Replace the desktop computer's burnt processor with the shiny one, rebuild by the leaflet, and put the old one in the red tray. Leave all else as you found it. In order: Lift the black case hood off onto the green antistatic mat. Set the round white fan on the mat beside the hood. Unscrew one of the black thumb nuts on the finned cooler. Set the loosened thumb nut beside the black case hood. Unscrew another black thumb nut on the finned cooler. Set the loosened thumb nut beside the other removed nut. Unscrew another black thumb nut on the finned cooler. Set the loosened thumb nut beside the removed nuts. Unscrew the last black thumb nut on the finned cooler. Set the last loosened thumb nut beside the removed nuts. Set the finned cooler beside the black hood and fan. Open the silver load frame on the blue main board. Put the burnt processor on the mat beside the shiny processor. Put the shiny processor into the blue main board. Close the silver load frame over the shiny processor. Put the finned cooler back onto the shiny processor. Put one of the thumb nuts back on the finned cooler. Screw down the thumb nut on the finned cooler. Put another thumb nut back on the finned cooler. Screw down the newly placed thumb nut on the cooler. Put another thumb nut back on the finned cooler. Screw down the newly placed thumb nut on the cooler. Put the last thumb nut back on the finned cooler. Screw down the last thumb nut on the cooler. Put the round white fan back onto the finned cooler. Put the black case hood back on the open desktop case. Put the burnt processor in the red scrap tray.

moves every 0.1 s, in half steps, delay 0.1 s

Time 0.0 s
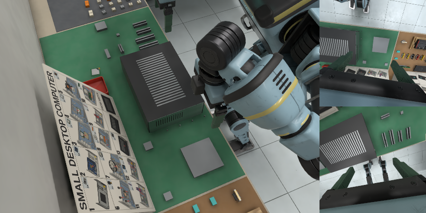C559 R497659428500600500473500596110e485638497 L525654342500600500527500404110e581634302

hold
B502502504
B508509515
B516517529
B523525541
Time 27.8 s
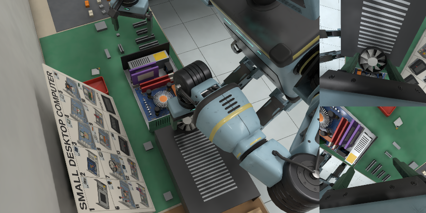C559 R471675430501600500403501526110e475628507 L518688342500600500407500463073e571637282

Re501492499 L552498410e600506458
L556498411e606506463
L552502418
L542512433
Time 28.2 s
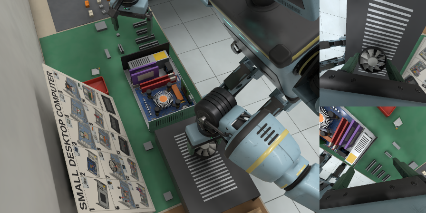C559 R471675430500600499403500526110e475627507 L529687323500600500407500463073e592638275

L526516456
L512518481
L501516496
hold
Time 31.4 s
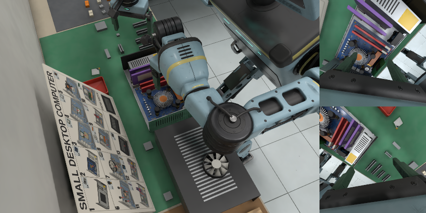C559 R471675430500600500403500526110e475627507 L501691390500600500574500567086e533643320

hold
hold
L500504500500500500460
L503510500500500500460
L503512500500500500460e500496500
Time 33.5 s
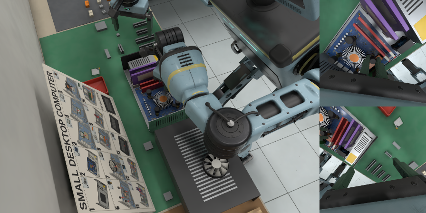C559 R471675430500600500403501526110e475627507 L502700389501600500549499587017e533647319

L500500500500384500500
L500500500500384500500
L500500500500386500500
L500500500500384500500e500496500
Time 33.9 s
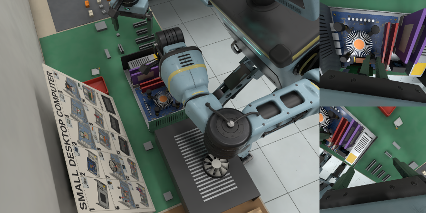C559 R471675430500600500403501526110e475627507 L502700389500600501457499590017e533648319

L500500500500386500500
L500500500500386500500
L500502500500386500500
L500502500500386500500e500498500
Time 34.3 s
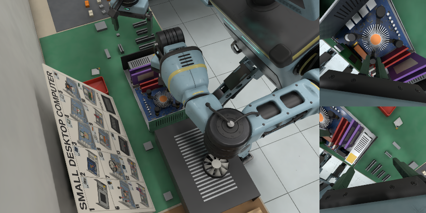C559 R471675430500600500403501526110e475627507 L502700389500600500404499528017e533648319

L500502500500384500500
L500502500500386500500
L500502500500386500500e500500500
L500502500500386500500
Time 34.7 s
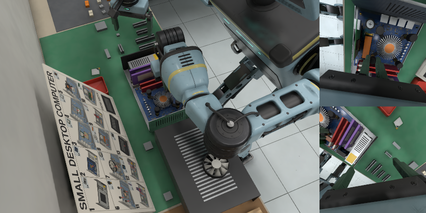C559 R471675430500600500403501526110e475627507 L502700389499600500416499446017e533647319

L500502500500384500500
L500502500500384500500e500502500
L500502500500382500500
L500502500500382500500
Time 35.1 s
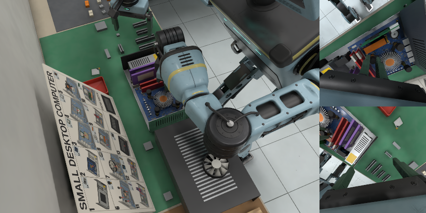C559 R471675430500600500403501526110e475627507 L502700389500600499486499401017e533648319

L500502500500382500500e500502500
L500502500500384500500
L500502500500386500500
L500502500500386500500e500500500
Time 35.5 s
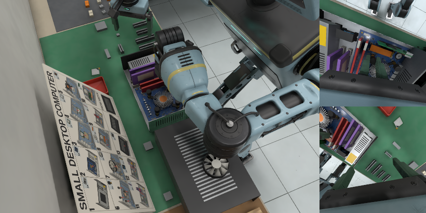C559 R471675430500600500403501526110e475627507 L502700389500600499566499425017e533649319

L500502500500384500500
L500502500500390500500
L500502500500428500500
L500502500500470500500
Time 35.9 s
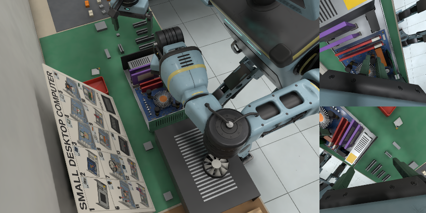C559 R471675430500600500403501526110e475627507 L502700389501600500599499488017e533649319

hold
hold
L500502500500510500515
L500502500500526500506
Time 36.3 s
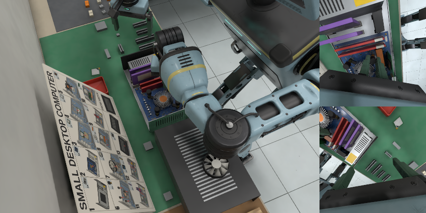C559 R471675430500600500403501526110e475627507 L502700389501600500599499489021e533649319

L500502500500562500500e501494496
L500500500501596501500
L500500500500614500500
L500500500500620500500e500496500
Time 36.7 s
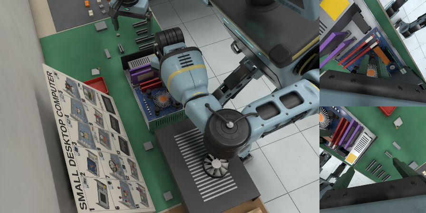C559 R471675430500600500403500526110e475627507 L502700389500600500574500433023e533649319

L500500500500620500500
L500500500500616500500
L500500500500618500500
L500500500500618500500e500494500
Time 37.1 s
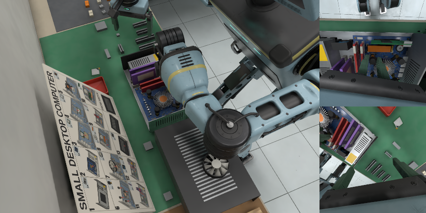C559 R471675430500600500403500526110e475627507 L502700389500600500496500400023e533649319

L500500500500618500500
L500500500500616500500
L500500500500616500500
L499500501500618500500e500494500
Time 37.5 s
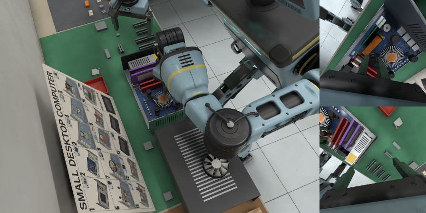C559 R471675430500600500403501526110e475627507 L502700389500600500421500439023e533648319

L500500500500618500500
L500498500500618500500
L500500500500616500500
L500500500500616500500e499494501
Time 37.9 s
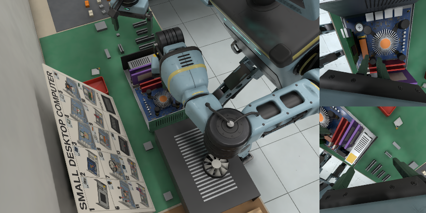C559 R471675430500600500403501526110e475627507 L502700389500600500402500521023e533648319

L500500500500614500500
L500500500500614500500
L500500500501614501500
L500500500501614501500e501496499
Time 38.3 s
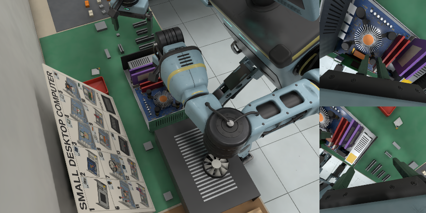C559 R471675430500600500403500526110e475627507 L502700389500600500451500587023e533648319

L500500500500616500500
L500500500500618500500
L500500500500618500500
L500500500500616500500e499494501
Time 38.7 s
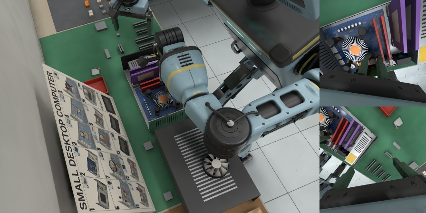C559 R471675430500600500403501526110e475627507 L502700389501600500535500594023e533648319

L500500500500602500500
L500500500500560500500
L500498500
hold
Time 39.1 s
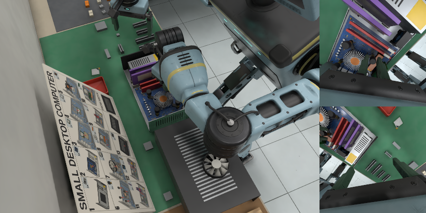C559 R471675430500600500403500526110e475627507 L502700389501600500574500567023e533647319

hold
L500500500500490500491
L500500500500476500500
L500500500500440500500
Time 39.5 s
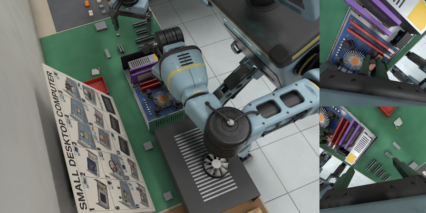C559 R471675430500600500403501526110e475627507 L502700389501600500568500573017e533647319

L500502500500406500500
L500502500500388500500e500498500
L500500500500386500500
L500502500500384500500
